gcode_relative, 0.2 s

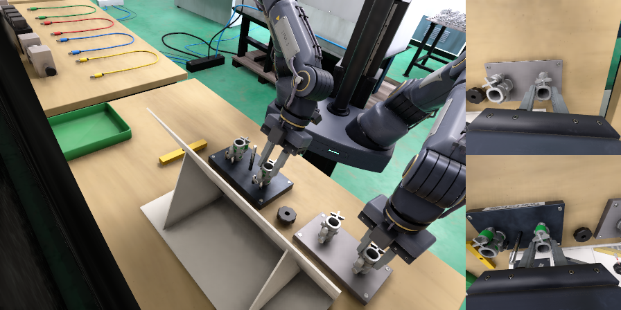R 523 -50 927, 33 -11 -94, 31 95 0, 31. L 612 228 920, -1 0 -100, 42 91 0, 31. Base. Camera 1045 99 1425, -67 -32 -67, -52 85 11

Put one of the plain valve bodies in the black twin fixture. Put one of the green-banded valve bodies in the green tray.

T1 G91 G1 X-0.1 Y-0.1 Z0.4 A0.0 B0.0 C0.0 S0.0
T2 G91 G1 X0.2 Y0.8 Z0.1 A0.2 B-0.1 C0.0 S0.3
